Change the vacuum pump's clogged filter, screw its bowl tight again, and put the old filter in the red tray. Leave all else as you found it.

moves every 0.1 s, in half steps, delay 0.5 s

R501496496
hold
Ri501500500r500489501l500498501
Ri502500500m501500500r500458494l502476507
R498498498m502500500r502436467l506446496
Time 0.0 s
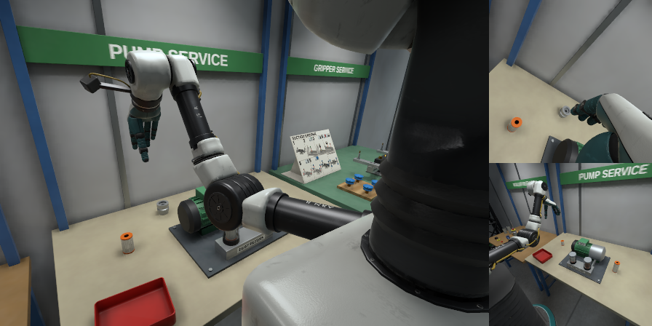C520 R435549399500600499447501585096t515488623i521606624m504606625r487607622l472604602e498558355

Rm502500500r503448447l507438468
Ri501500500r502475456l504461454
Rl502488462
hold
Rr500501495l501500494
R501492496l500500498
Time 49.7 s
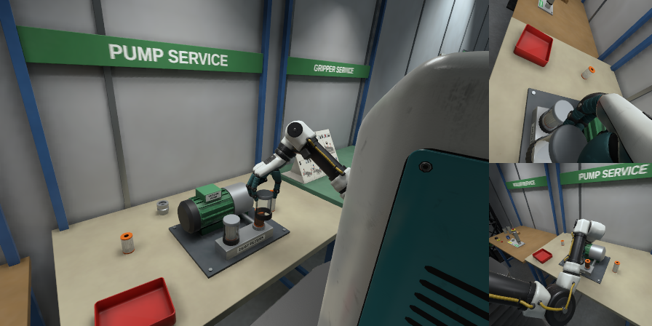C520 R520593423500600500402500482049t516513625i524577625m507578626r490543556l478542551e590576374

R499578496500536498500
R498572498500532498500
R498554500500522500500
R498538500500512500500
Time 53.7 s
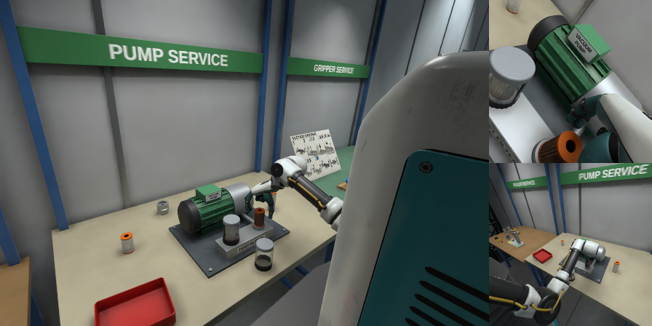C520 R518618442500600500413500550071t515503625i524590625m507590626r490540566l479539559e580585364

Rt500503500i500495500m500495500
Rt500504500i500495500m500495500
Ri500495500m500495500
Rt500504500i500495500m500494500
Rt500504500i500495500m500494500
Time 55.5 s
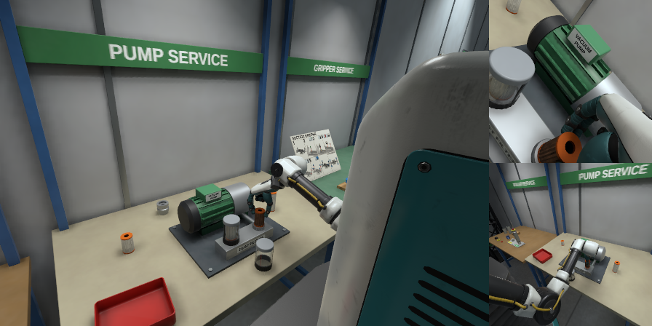C520 R518618442500600500413500550034t515519625i524567626m507569625r490540566l479539559e580585364

R501452496500506500500l500500498
R506428493502510500500m500489496r500500497l500500498
R513424488502516500500t502520495i498491498l500500498
R536470477500520500500r500501497l500501498
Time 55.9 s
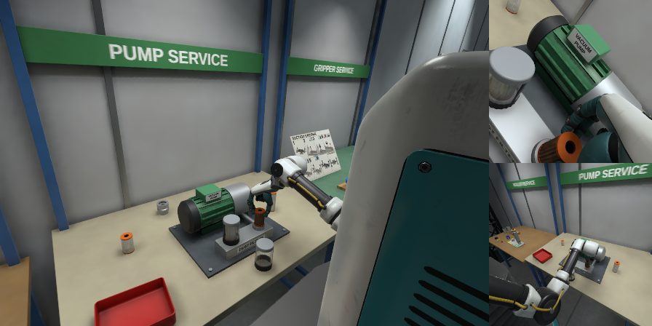C520 R518618442500600500413500550031t515521625i524567625m506567626r490540563l479539557e580585364

R556526465498522500500t502523494i498489497m500488495l500501498
R568566457498522500500t502525493i499488497m500487495
R571574456500520500500t502526493r500501499l500501499
R568576457500520500500
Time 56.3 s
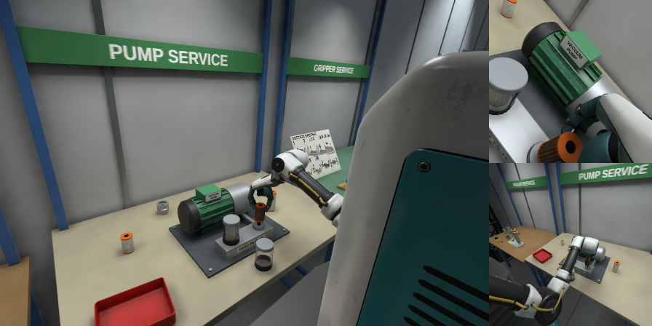C520 R519610441500600500415500553030t515521624i524566625m506566625r490540560l479539554e581584366

R566576459500518500500i498488496r500501499l500501499
R555566463500516500500
R543552470500512500500
R526536483500508500500m500487495r499502499
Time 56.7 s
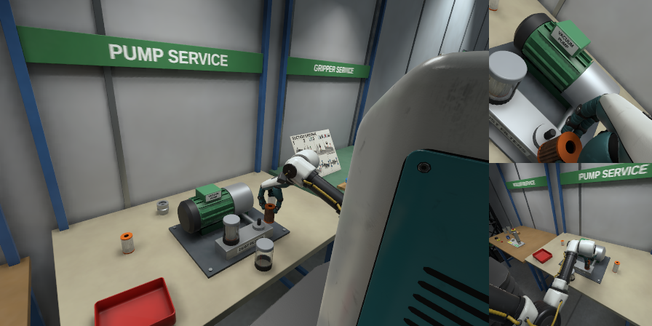C520 R528612436500600500424500565030t515522624i524566625m506566625r490541557l479540552e595585360

R512526492
R500514498
R498504500500500498500
hold
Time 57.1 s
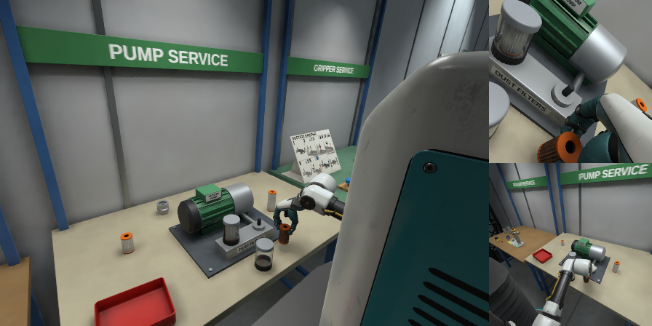C520 R543629427500600500434500575030t515522624i524566625m506566625r490542556l478541551e612584348

hold
hold
hold
R498498500
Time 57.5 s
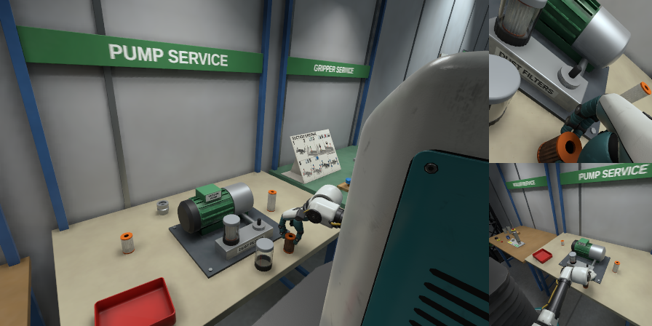C520 R545633426499600500436500577030t515521624i524566625m506566625r490543556l478541551e612584346

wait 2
R498500500t501513497i499494498m500493497
Rt500499500i500499500m500499500
Rt500498500i500502500m500502500
R498498500t500496500i500504500m500504500
Rt500492500i500513500m500513500r500499502l500499501
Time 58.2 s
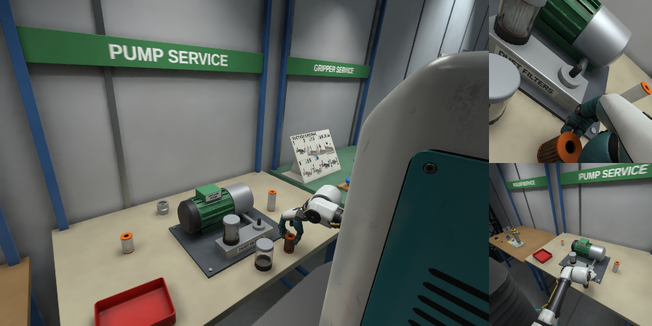C520 R545633426500600500436500577030t515521624i524566625m506566625r490543556l478541551e612585346

R498492500t500478499i500524500m500523500r501496504l501498505
R498476498t500484500m500521500r500499505l500499504
R498454498t500491500r500499503l501498504
R498430500m500504500r500501505l500499504
R498410500i499501500l501499504
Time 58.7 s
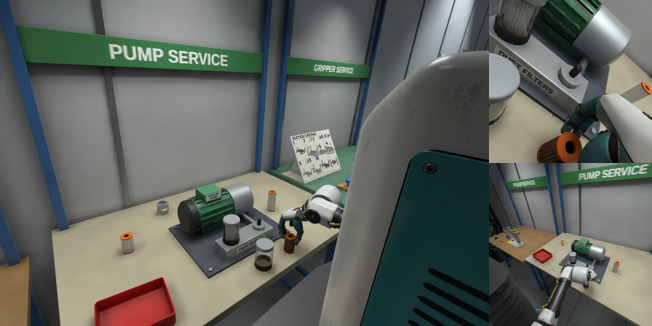C520 R545634426500600500436500577036t515518624i524569625m506569625r490543556l478541551e612585346

R498402500l500501503
R498400500500500500500r500500502l501500502
R498404500l500500501
R496410499r500499501
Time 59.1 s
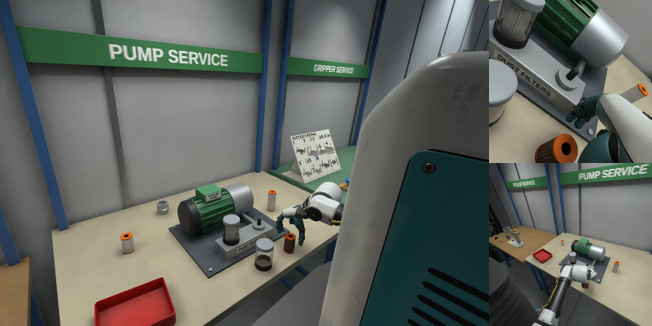C520 R545630426500600500436500577075t515501624i524591625m506591625r490541560l478540555e614583347

R496432497r500499501
R498454500
R496474499e522366550
R494486499e509408535
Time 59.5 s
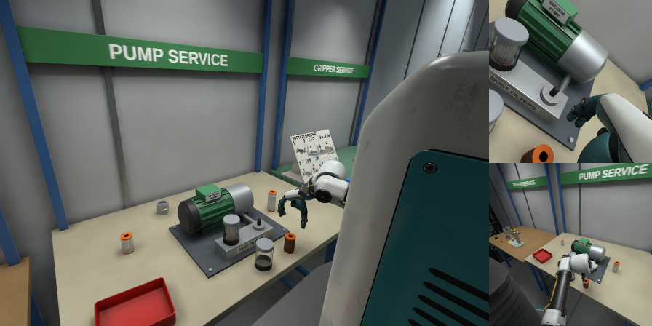C520 R546612426500600500436500577075t515502625i523592625m506592626r490541564l479539559e624571357

Re501462513
hold
hold
hold
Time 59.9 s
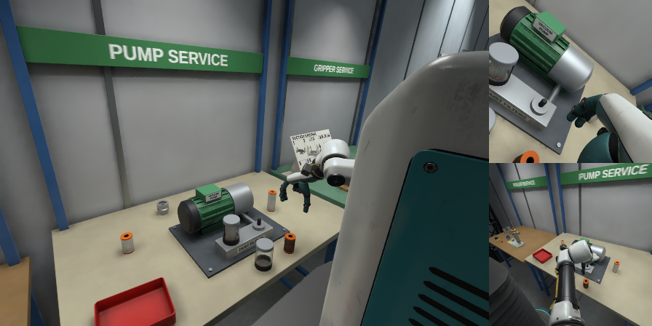C520 R546597426500600500436500577075t515502625i523592625m506592626r490540566l478539560e634539371

B500500505
B500500515
B501499527
B502499539
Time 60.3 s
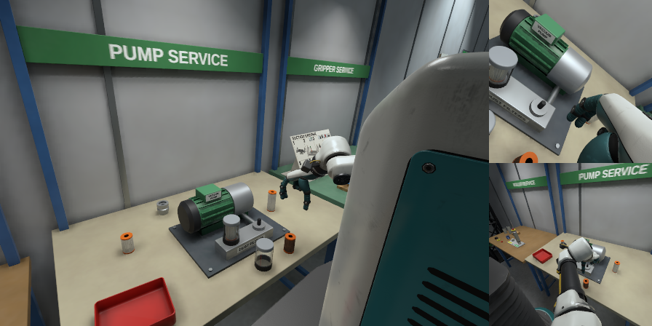C520 R546596426500600500436500577075t515502625i523592625m506592626r490540566l478539560e634534373

B502499550
B502499559
B502499566
B502499572
B502499575
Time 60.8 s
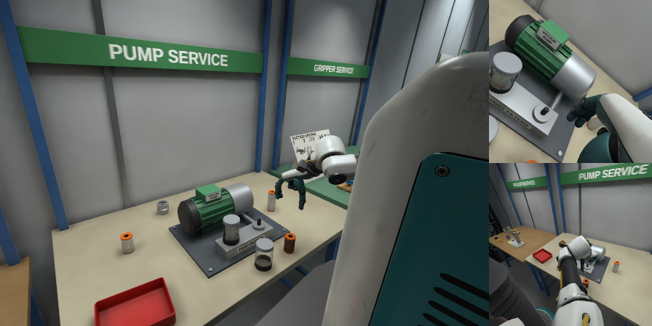C520 R538596426500600500431500573075t515502625i523592625m506592626r490540566l478539560e627534380

B503499576
B503498575
B503498572
B502499568
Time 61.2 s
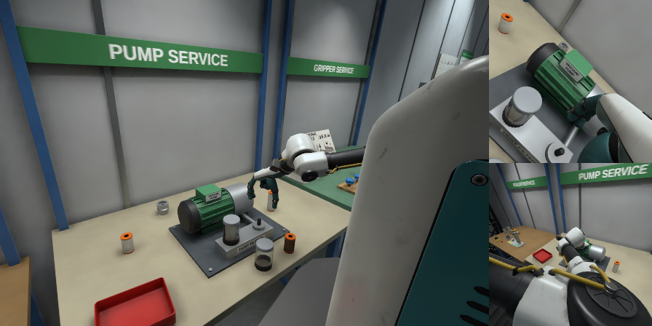C520 R515596425500600500421500561075t515502625i523592625m506592626r490540566l478539560e613534392

B502499560
B502499551
B501499541
B501500530
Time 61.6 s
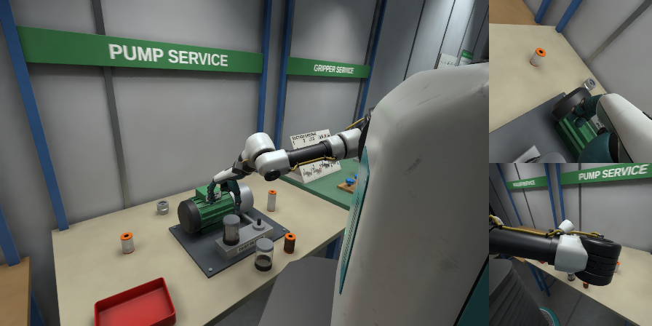C520 R484596416500600500409500542075t515502625i523592625m506592626r490540566l478539560e587534407

B501500517
hold
hold
hold
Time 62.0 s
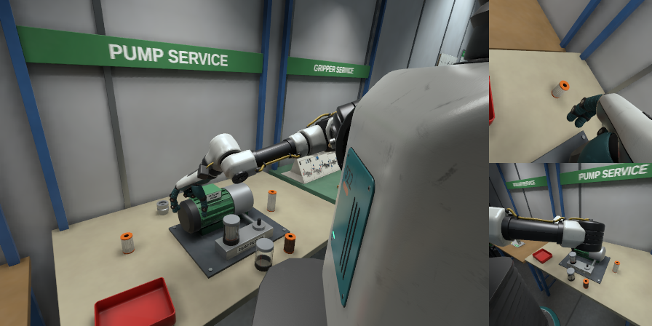C520 R461596404500600500403500524075t515502625i523592625m506592626r490540566l478539560e563534414

hold
hold
hold
R492500509502504500500e513574476
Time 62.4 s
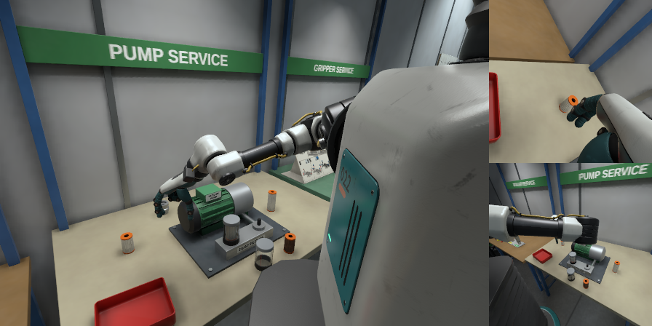C520 R454596400500600500402500518075t515502625i523592625m506592626r490540566l478539560e555534415

R486504507502506500500
R482508498
R480508496498504500500
R472512506500510500500
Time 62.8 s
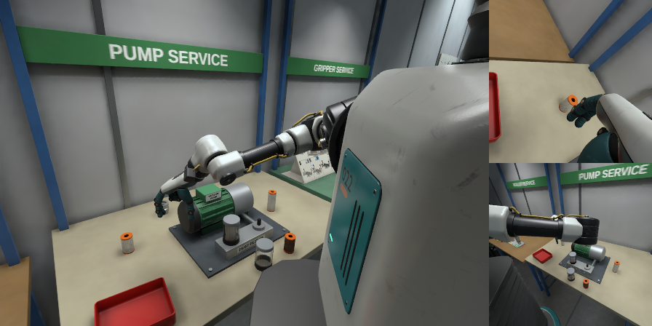C520 R454596400500600500402500518075t515502625i523592625m506592626r490540566l478539560e556534415

R456520515500516500500
R445528519500518500500
R429536526502524498500
R415544533502530498500
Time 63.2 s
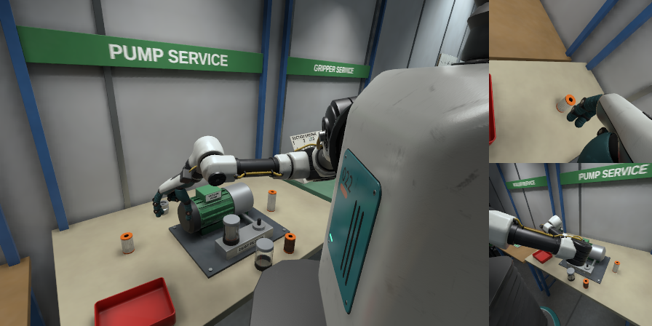C520 R451598401500600500402500521075t515502625i523592625m506592626r490540566l478539560e555560405

R403548535502534500500
R400550538502536500500
R404548539502536500500
R410546538502534500500
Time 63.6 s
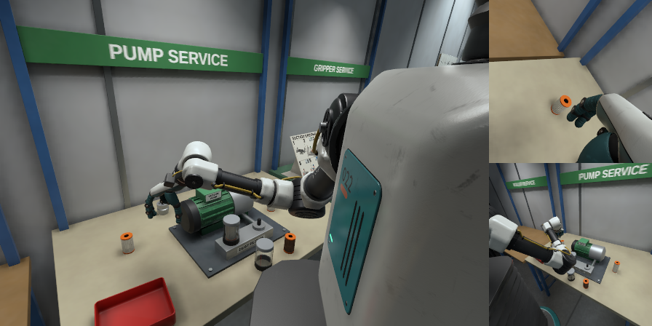C520 R441603405500600499406500534075t515502625i523592625m506592626r490540566l478539560e540580388

R417542534504530501500
R426536531504528501500
R444526525504522503500
R463516519504516503500
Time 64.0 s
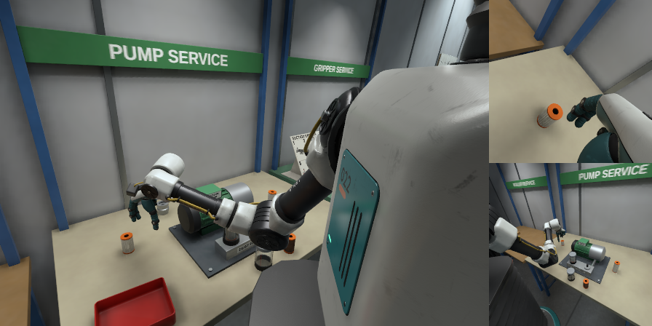C520 R424612412501600499415501552075t515502625i523592625m506592626r490540566l478539560e520585374

R483508511
R497500505502504502500
hold
hold
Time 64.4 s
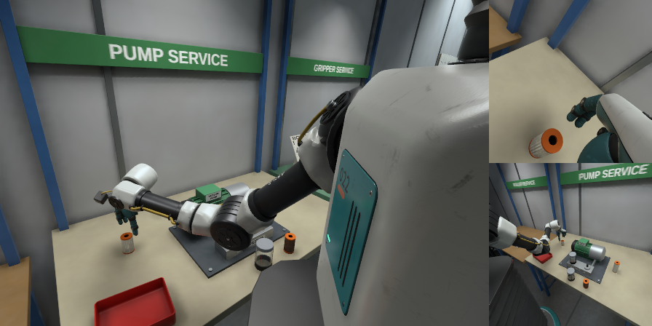C520 R407621418501600499427502568075t515502625i523592625m506592626r490540566l478539560e498578366

hold
hold
hold
R504494499
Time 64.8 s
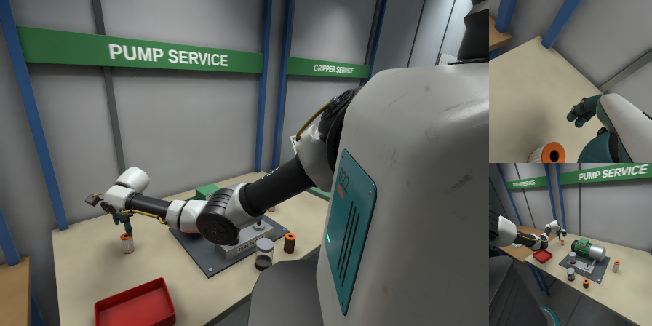C520 R403623420500600500430500572075t515502625i523592625m506592626r490540566l478539560e492574365

hold
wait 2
R503518496t500504500i500494500m500495500
R503540495
R506550493t500504500i500494500m500495500
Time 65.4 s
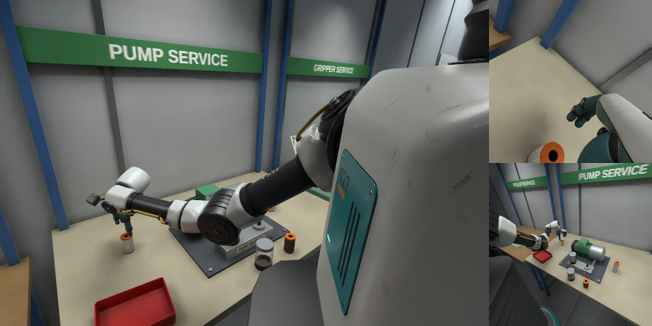C520 R404623420500600500430500572075t515502625i523592625m506592626r490540566l478539560e492574365

R505542495t500504500i500496500m500495500
R505526495t500504500
Rt500504500
Ri500497500m500498499
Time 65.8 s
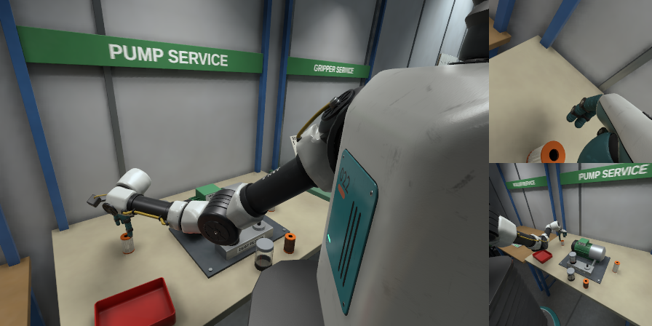C520 R404627420500600500430500572069t515504625i523588625m506588626r490540566l478539560e492574364

Rt500508500i500495500m500495499r500500498l501501498
Rt500501500i501500500m500501500r499500500l501500500
Ri500502500m500502500
Rt500504500i500495500m500496500r500500501l500500501
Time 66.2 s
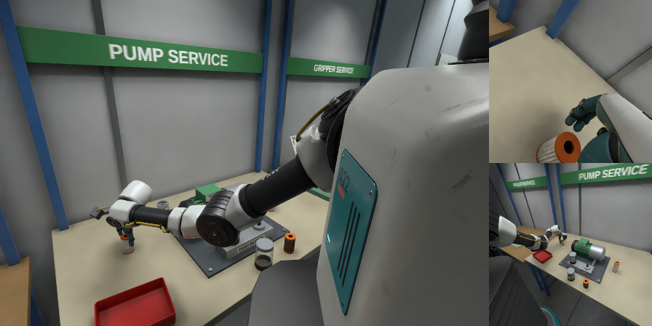C520 R404633419500600500430500572061t515508625i523584625m506584626r490540566l478539560e492574364

Rt500504500i500495500m500495500
Rt500505500i500495500
Rt500504500i500495500m500495500
Rt500504500m500495500
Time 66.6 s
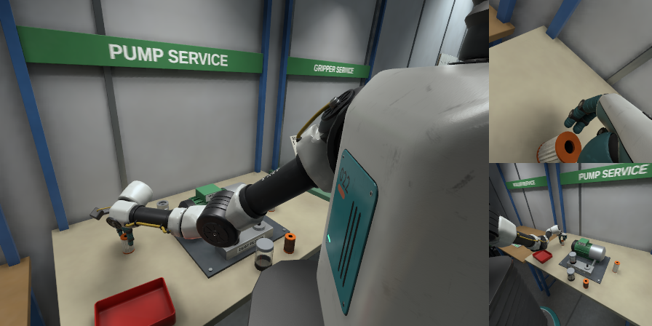C520 R404633419500600500430500572054t515513625i524581625m506582625r490540565l479539559e492574363

Rt500504500i500495500m500495500
Rt500504500i500495500m500495500
Rt500505500i500495500m500495500
Rt500505500i500495500m500495500
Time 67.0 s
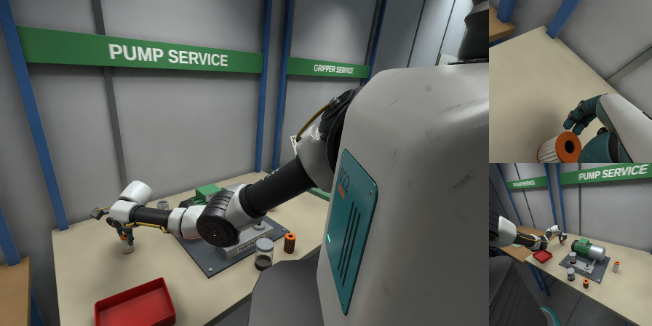C520 R404634419500600500430500572045t515516625i524576625m506577625r490540566l479539560e492574363

Rt499500500i501500500m500495500
Rt500506499i500498500m500498500
Rt501516496i499493498m500495498r500500498l500500498
Rt502525493i498489497m500491496r500500497
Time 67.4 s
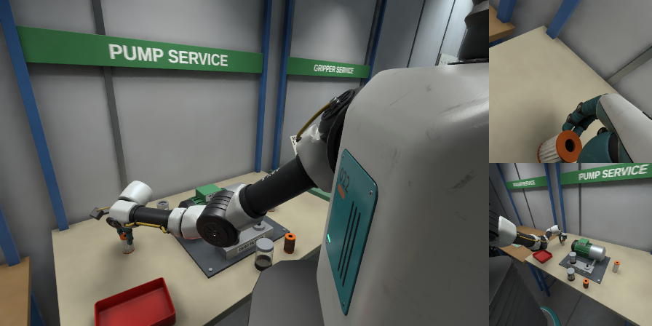C520 R404634419500600500430500572035t515521625i524570625m506570625r490540566l479539560e492574363

Rt502519495i499491498m500492497l501500497
Rt502519496i499490498m500491497r500500497
Rr500500497l501501497
R500492498
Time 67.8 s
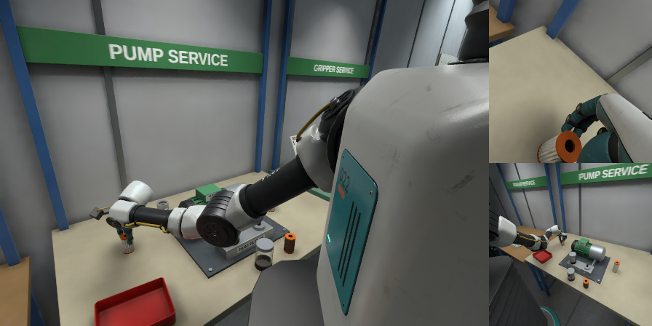C520 R404633419500600500430500572033t515521625i524569626m506569626r490540566l479539560e492574363

R500478498r500500497l500500498
R500460498l500500498
R502436498r500501497l500500498
R503418496
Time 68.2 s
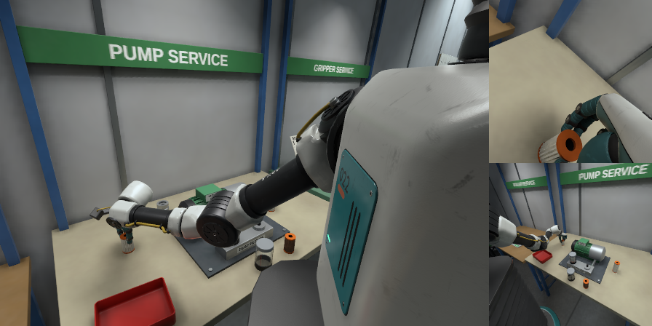C520 R404633419500600500430500572030t515523624i524569625m506569625r490540562l479539556e492574363

R502404498l500501498
R500402498t502520494i498490497m499490496r499501498
R500400498500500498500t503522494i498488497m499489496
R501402496t503525492i498487496m500488495r500501499l500501499
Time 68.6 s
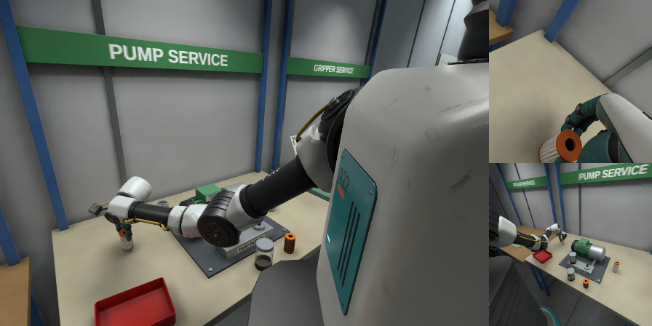C520 R404629419500600500430500572030t515524625i525569626m506569625r490540559l479540554e492574364

R501400496t503526492i498486496r500502499
R500400498m500488496
R502408498
R502418498
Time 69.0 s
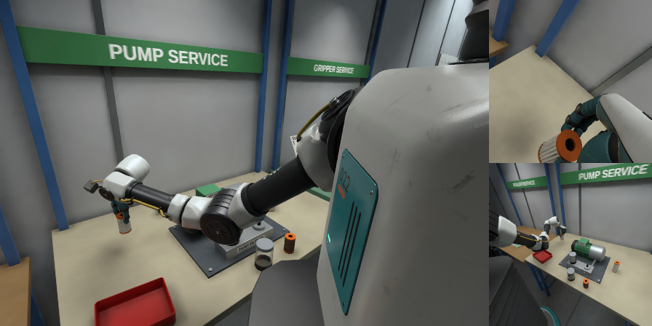C520 R404608419500600500430500572030t515524624i524569625m506568625r490541556l478541551e492573366

R503438496
R501458496
R501478496
hold
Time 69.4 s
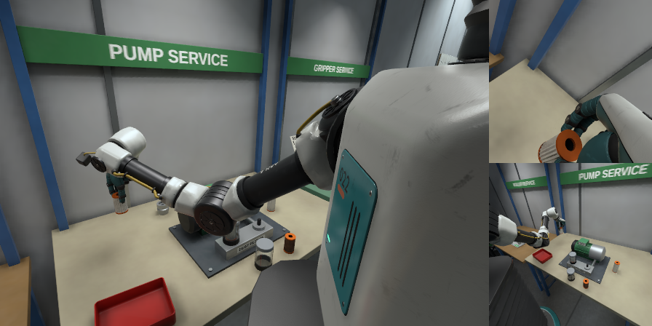C520 R404590419500600500430500572029t515524624i525568625m506568625r490543556l478542551e489569368

R502496498
hold
hold
B498499499
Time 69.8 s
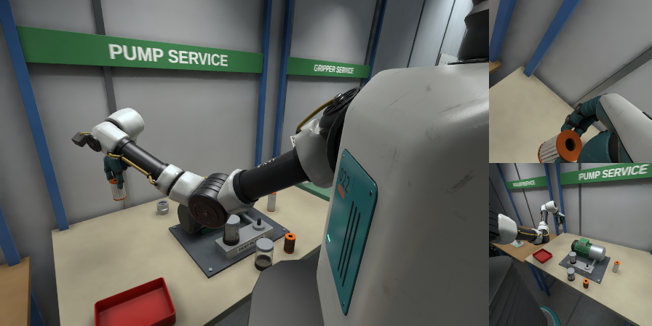C520 R404581419500600500430500572029t515524624i525568625m506568625r490543556l478542551e486565369

B491497496
B482493492
B473490488
B465487484
B457484481
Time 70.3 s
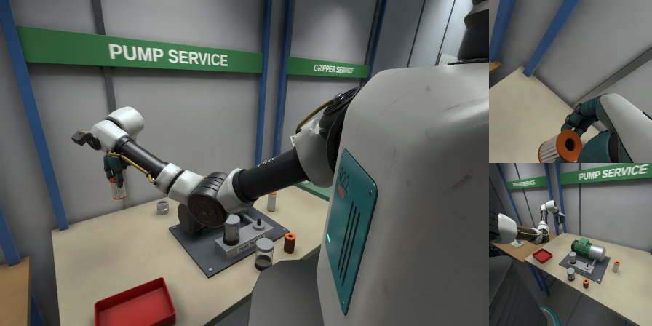C520 R404581419501600500430500572029t515524624i525568625m506568625r490543556l478542551e487565369

B453482479
B450482478
B450482477
B451482478
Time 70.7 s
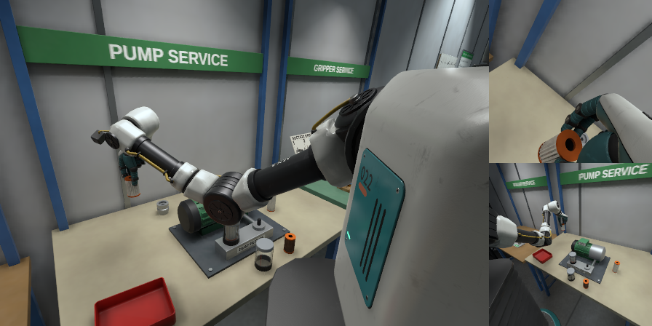C520 R420581427501600500433500574029t515524624i525568625m506568625r490543556l478542551e502566374

B454483479
B459485481
B465487484
B473490488
